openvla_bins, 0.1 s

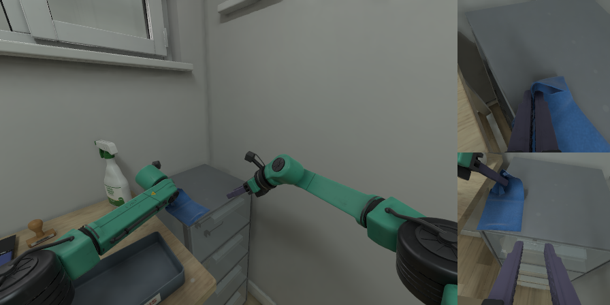R 18 145 618, -60 44 67, 63 -26 73, 30. L -234 181 706, -4 46 89, 91 -35 22, 3. Camera 1325, 0 -94 -34

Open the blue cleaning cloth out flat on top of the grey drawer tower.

114 134 131 130 129 130 104 128 128 128 128 128 128 0
